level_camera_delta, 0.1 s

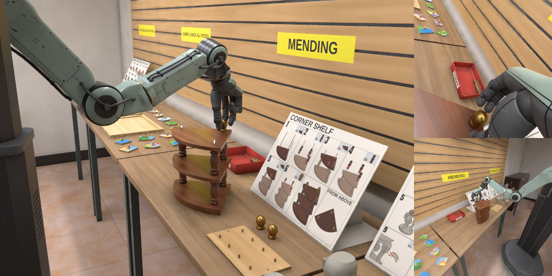R 53 327 1270, 1 100 0, 45 0 89, 46, tips 19 24 149, 31 89 150, 9 88 150, -13 48 79. Base. Camera 576, 0 29 96, 100 0 0

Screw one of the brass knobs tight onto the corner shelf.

R500500500500464501501t500501500m500501500r500500499 B500500500
